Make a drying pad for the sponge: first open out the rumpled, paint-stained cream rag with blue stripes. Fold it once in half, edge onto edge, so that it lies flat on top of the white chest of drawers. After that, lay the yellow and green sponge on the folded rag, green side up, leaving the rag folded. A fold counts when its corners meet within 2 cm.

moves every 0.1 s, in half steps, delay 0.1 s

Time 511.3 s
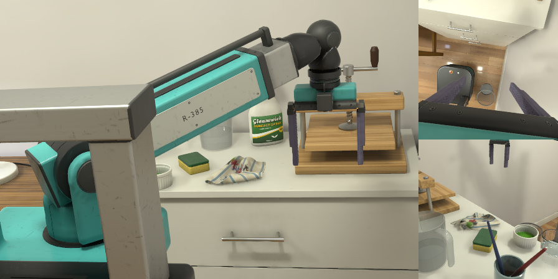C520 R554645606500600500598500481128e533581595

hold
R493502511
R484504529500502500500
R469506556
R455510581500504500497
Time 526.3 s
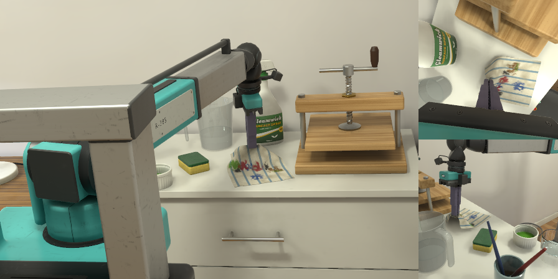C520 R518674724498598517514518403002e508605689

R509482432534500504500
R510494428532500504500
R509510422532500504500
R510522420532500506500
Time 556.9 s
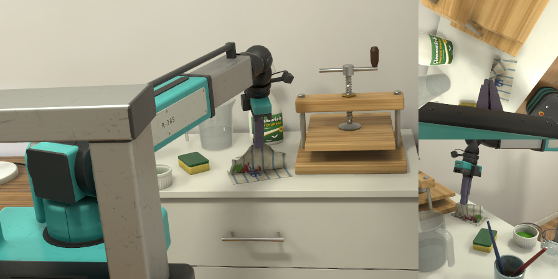C520 R521669711496595530512531406002e511603668

hold
hold
hold
hold
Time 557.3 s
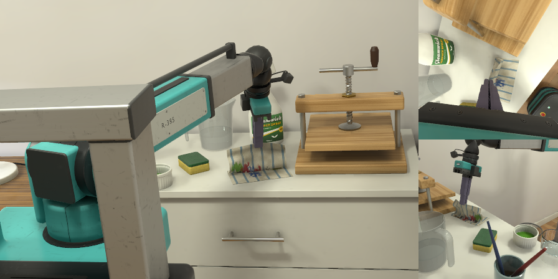C520 R521669711496595531512532406002e511603668

hold
hold
hold
hold
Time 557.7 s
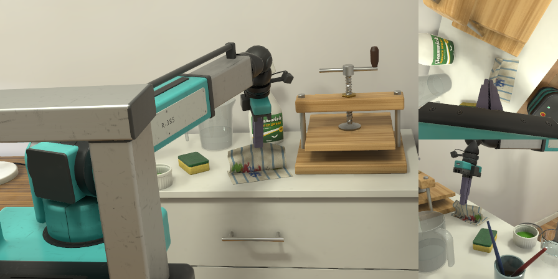C520 R521669711496595531512532406002e511603668

hold
hold
hold
hold
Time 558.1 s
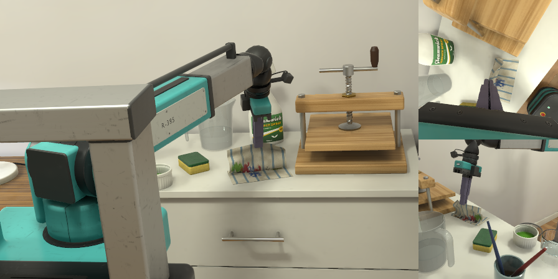C520 R521669711496595531512532406002e511603668

hold
hold
hold
hold
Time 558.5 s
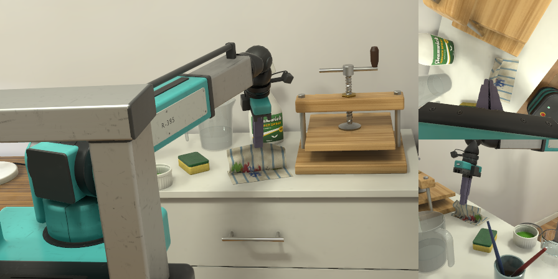C520 R521669711496595531512532406002e511603668

hold
hold
hold
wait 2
R500486506492500498500
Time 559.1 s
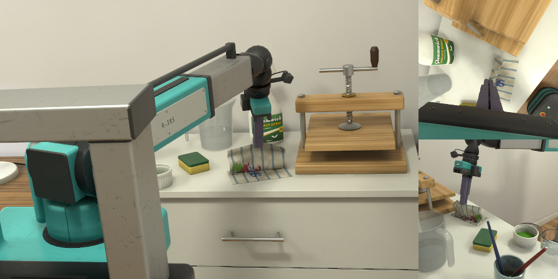C520 R521669711496595531512532406002e511603668

R499470514484500498500
R497460520480500499500
R498460522478500498500
R497478528480500497500
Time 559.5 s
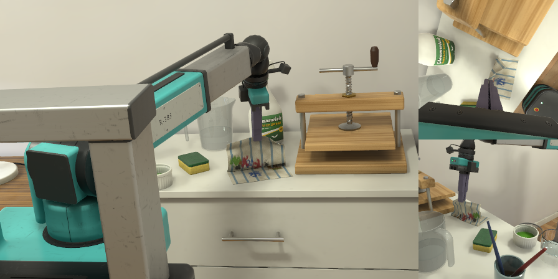C520 R521664714497597522512522403002e511597677

R496502534484500498500
R497522528490500498500
R497532520494500499500
R498536510
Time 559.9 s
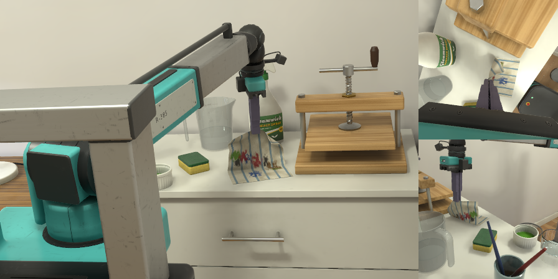C520 R520663720499599510512510401002e510595691

R501534502
R502520500
hold
hold
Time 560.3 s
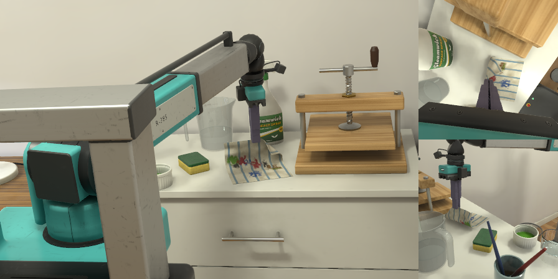C520 R520670721499600509512509401002e510601693

hold
hold
hold
hold
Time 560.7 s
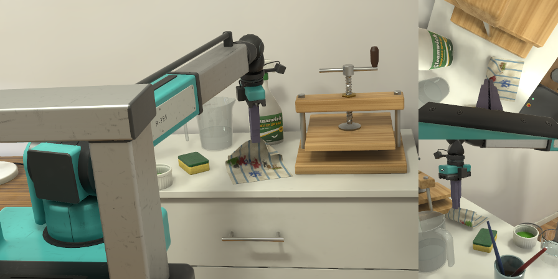C520 R520670721499600509512509401002e510601693

hold
hold
hold
hold
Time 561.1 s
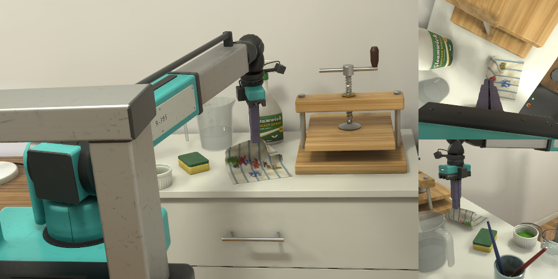C520 R520670721499600509512509401002e510601693

hold
hold
R502502484506500501500
R505504470510500501500
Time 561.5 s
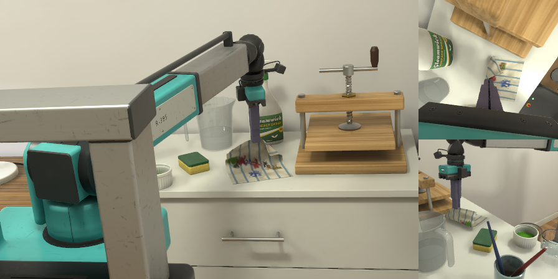C520 R520670721499600509512509401002e510601693

R506504460516500502500
R504506460516498502500
R506510460516498502500
R506514467516500502500
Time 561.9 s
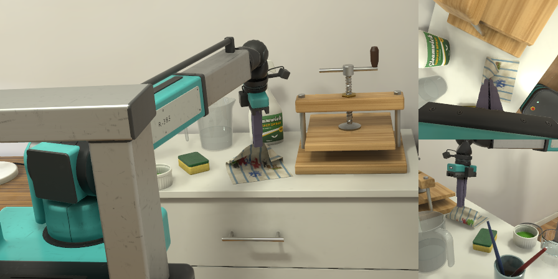C520 R521671714498598519513519403002e511603679

R505516470514500501500
R503514474512500501500
R502508484508500502500
hold
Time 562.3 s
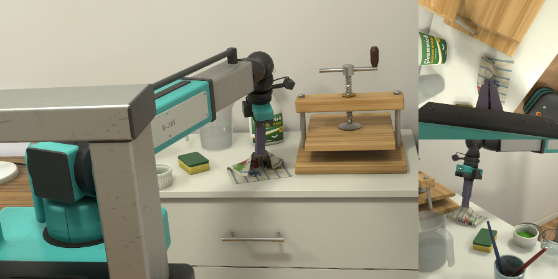C520 R522674707497596529512530405002e511607665

hold
hold
hold
hold
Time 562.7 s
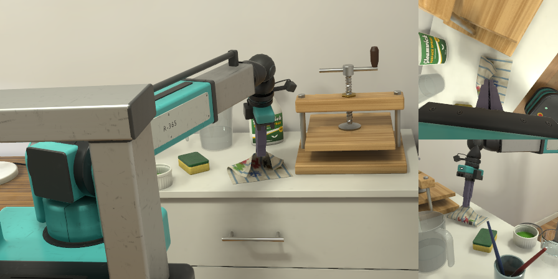C520 R523674707496595531512531406002e512608664

R500510492508500500500
R502518484516500502500
R502520478522500503500
R503520478522500503500
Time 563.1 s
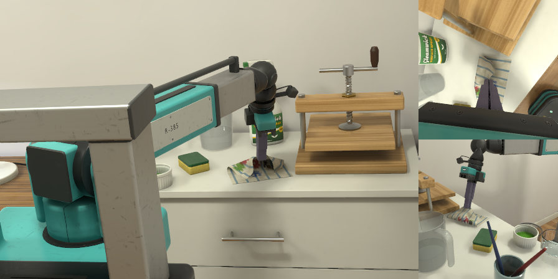C520 R523677704495593538512538408002e512610659

R501522480518500502500
R502520484514500501500
R501518486514500501500
R501518486514500501500
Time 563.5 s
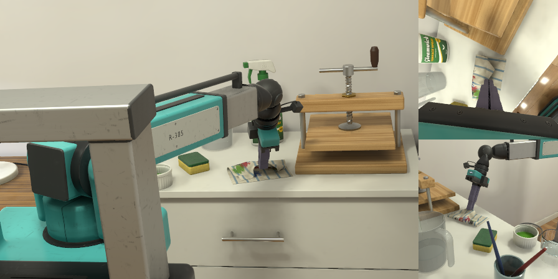C520 R523681700494587549511550414002e513618647

R501518486512500501500
R501518486512500501500
hold
hold
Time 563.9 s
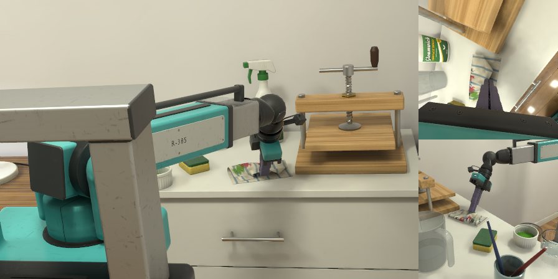C520 R524685697493582557511557419002e513624639

hold
hold
hold
R501502494
R501502488
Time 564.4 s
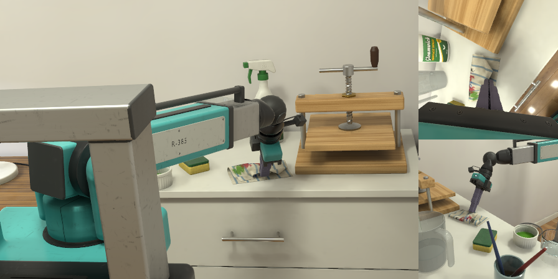C520 R524685697493582557511557419002e513624638

R502500484
R501500486
R500500492
hold
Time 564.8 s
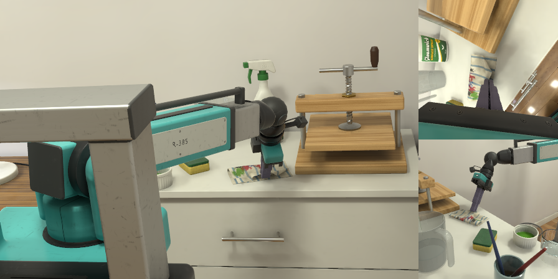C520 R524685694493582557511558419002e513624635

R500500500
hold
hold
R500500500500500500512
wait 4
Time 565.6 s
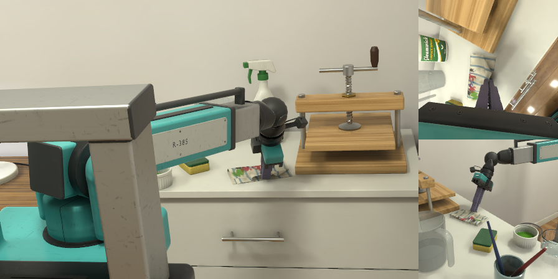C520 R524685694493582557511557419013e513624635

hold
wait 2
R500486492
R502472484500500500506
R500458484496500501500
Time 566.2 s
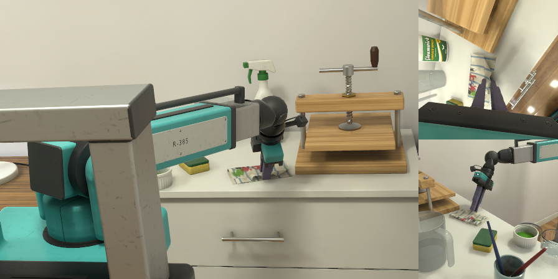C520 R524683693493582557511557419014e513624635

R495454495488500499539
R488458515470500497500
R483466533452500494540
R485472544446500493540
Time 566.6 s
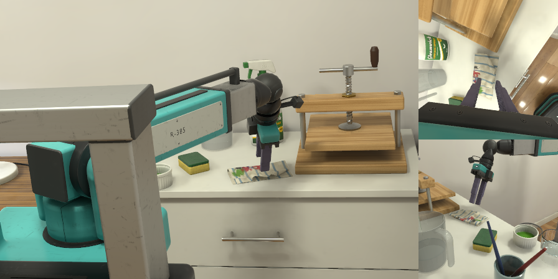C520 R522674693494590544512544411052e512613639

R484472546450500494525
R483474541456500495519
R485478535462500495500
R489484526474500496500
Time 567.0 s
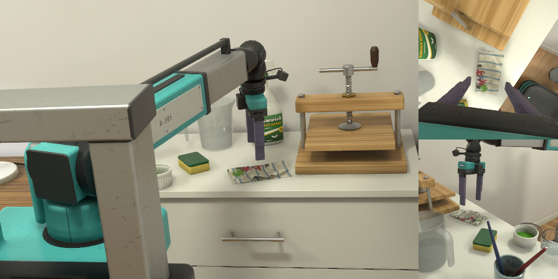C520 R519668702499600509513509401100e508601671

R495492513488500499500
hold
hold
R500500500500500500500
hold
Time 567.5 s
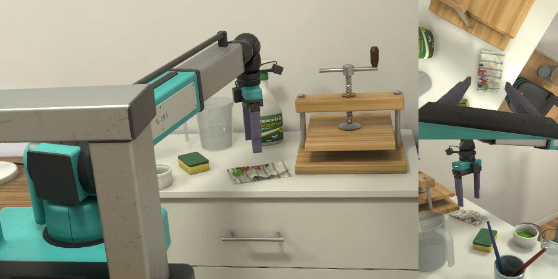C520 R518667705500600500513500401100e506598682

hold
R508508492502500500460
R517518482504500501460
R523524475504500501460
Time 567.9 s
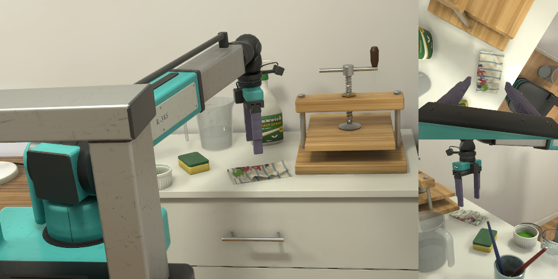C520 R519668704500600501513501401100e507599682

R528524472504498501500
R528524472504498499460
R526524471504500499460
R525528475504500501461
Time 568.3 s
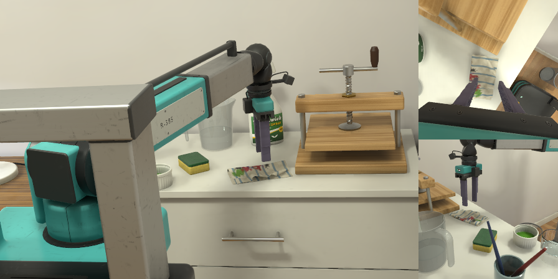C520 R525673698500600504514504401060e512603674

R522530479504500501500
R514534487
R506538493
R502534499
